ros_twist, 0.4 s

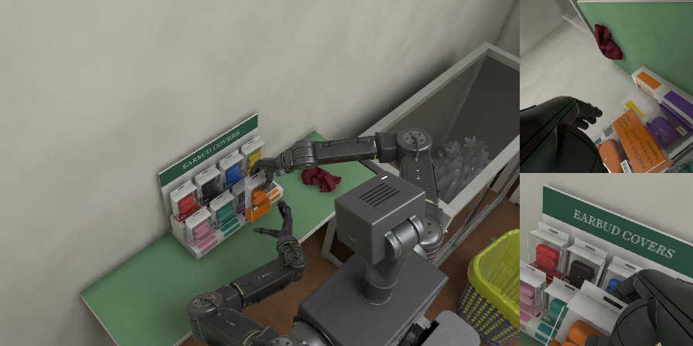R 563 -175 1080, 3 38 -92, 100 1 3, 26, tips 14 19 104, 18 58 106, 3 57 105, -11 58 102, -23 59 92. L 486 -148 1007, 99 11 -12, -11 99 4, 81, tips 13 21 98, 17 -98 100, 4 -97 101, -10 -96 98, -24 -93 82. Base. Camera -88 467 2207, 46 -46 -76, -68 -73 3

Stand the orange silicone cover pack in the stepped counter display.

right_twist: {linear: {x: 0.039, y: -0.188, z: 0.126}, angular: {x: -0.02, y: -0.50, z: -0.11}}
right_gripper: {position: 0.012}
right_thumb: {thumb_x: 0.000, thumb_y: 0.000, thumb_z: 0.000}
right_index: {index_x: 0.000, index_y: 0.000, index_z: 0.000}
right_middle: {middle_x: 0.000, middle_y: 0.000, middle_z: 0.000}
right_ring: {ring_x: 0.000, ring_y: 0.000, ring_z: 0.000}
right_little: {little_x: 0.000, little_y: 0.000, little_z: 0.000}
left_twist: {linear: {x: -0.014, y: 0.150, z: 0.032}, angular: {x: -0.55, y: 0.39, z: 0.15}}
left_gripper: {position: 0.081}
left_thumb: {thumb_x: 0.002, thumb_y: 0.003, thumb_z: -0.002}
left_index: {index_x: -0.001, index_y: -0.004, index_z: -0.004}
left_middle: {middle_x: 0.000, middle_y: -0.007, middle_z: -0.005}
left_ring: {ring_x: 0.000, ring_y: -0.006, ring_z: -0.001}
left_little: {little_x: 0.000, little_y: -0.008, little_z: -0.004}
cmd_vel: {linear: {x: 0.000, y: 0.000}, angular: {z: 0.000}}
